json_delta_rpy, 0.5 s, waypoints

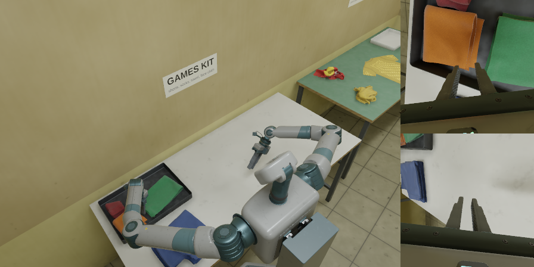R 497 -326 147, -1 59 -81, 2 -81 -59, 20. L 690 377 75, -4 13 -99, 46 -88 -13, 38. Base. Camera -314 588 1625, 59 -40 -70, -61 -79 -6

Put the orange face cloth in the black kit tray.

{"right": {"position": {"x": -0.2, "y": 0.2, "z": 0.2}}, "left": {"position": {"x": 26.6, "y": 11.6, "z": 3.8}, "rotation": {"roll": 3.8, "pitch": 3.3, "yaw": -17.1}}, "base": {"forward": 0.0, "left": 0.2, "turn_left": 0.0}}
